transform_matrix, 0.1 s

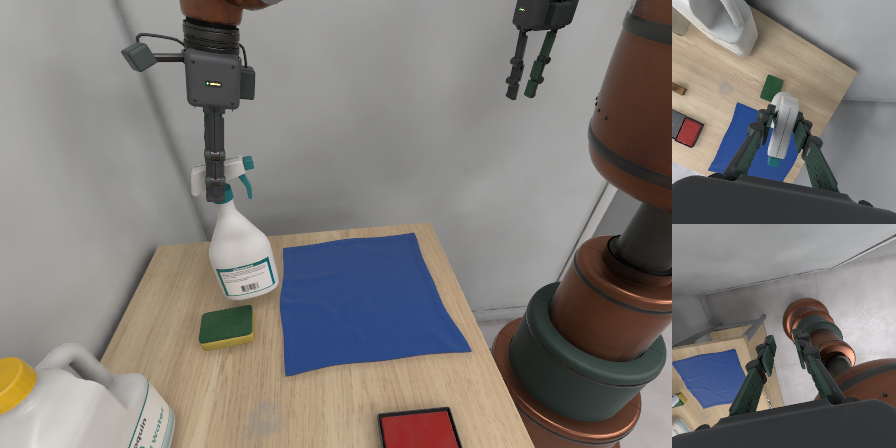R 333 -58 1199, 1 0 -100, -64 -77 0, 32. L 561 592 1199, 12 21 -97, 85 -52 -1, 32. Camera 122 797 1459, 54 -57 -62, -75 -66 -5
right matrix: 0.765 -0.644 0.007 0.333 -0.644 -0.765 -0.005 -0.058 0.009 -0.001 -1.000 1.199; gripper: 0.032
left matrix: 0.511 0.851 0.120 0.561 0.825 -0.525 0.212 0.592 0.243 -0.009 -0.970 1.199; gripper: 0.032

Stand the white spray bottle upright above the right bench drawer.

right matrix: 0.765 -0.643 0.002 0.334 -0.643 -0.765 -0.002 -0.060 0.003 0.000 -1.000 1.197
left matrix: 0.603 0.781 0.160 0.633 0.755 -0.624 0.201 0.609 0.257 0.000 -0.966 1.202; gripper: 0.000
